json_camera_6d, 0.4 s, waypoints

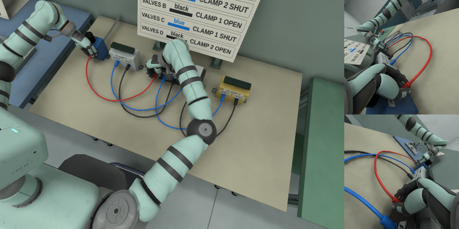R -77 -173 758, 0 37 93, -94 -33 13, 10, tips 15 27 104, 22 50 106, 8 50 106. L -378 -279 800, 0 37 93, -93 -33 13, 10, tips 16 -28 104, 21 -50 106, 6 -50 106. Base. Camera 687, 0 -37 -93
{"right": {"position": [-0.077, -0.173, 0.758], "rotation": [-0.354, 0.870, -0.344, -0.935, -0.328, 0.135], "gripper": 0.010, "thumb": [0.015, 0.027, 0.104], "index": [0.022, 0.050, 0.106], "middle": [0.008, 0.050, 0.106]}, "left": {"position": [-0.378, -0.279, 0.800], "rotation": [-0.357, 0.869, -0.343, -0.934, -0.331, 0.133], "gripper": 0.010, "thumb": [0.016, -0.028, 0.104], "index": [0.021, -0.050, 0.106], "middle": [0.006, -0.050, 0.106]}, "base": [0.000, 0.000, 0.000]}

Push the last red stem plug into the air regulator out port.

{"right": {"position": [-0.079, -0.170, 0.758], "rotation": [-0.355, 0.870, -0.343, -0.935, -0.328, 0.136], "gripper": 0.019, "thumb": [0.015, 0.022, 0.104], "index": [0.022, 0.056, 0.106], "middle": [0.008, 0.056, 0.106]}, "left": {"position": [-0.379, -0.275, 0.799], "rotation": [-0.355, 0.869, -0.344, -0.935, -0.330, 0.132], "gripper": 0.019, "thumb": [0.015, -0.022, 0.104], "index": [0.021, -0.057, 0.105], "middle": [0.006, -0.057, 0.105]}, "base": [0.000, 0.000, 0.000]}
